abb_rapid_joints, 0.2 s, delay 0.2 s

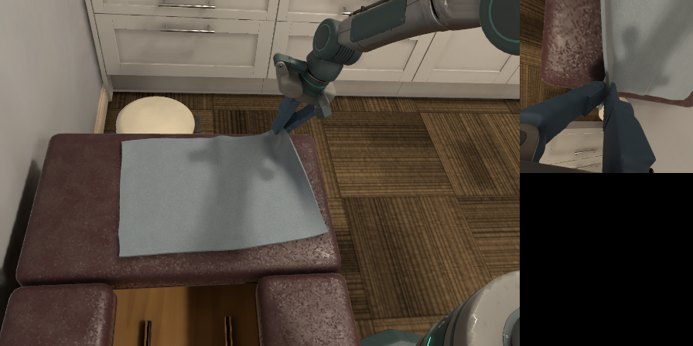R joints 18 49 88 28 37 1, 675 -138 61, 23 22 -95, 61 72 32, 3. Torso joints 9. Camera 327 482 786, 32 -53 -79, -77 -63 11
MoveAbsJ [18.1,48.6,88.4,27.9,36.9,1.0], vmax, fine, tool0;
g_MoveTo 2.6;
Set_torso [9.1];

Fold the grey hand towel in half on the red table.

MoveAbsJ [8.0,47.3,76.7,1.8,48.4,31.8], vmax, fine, tool0;
g_MoveTo 0.4;
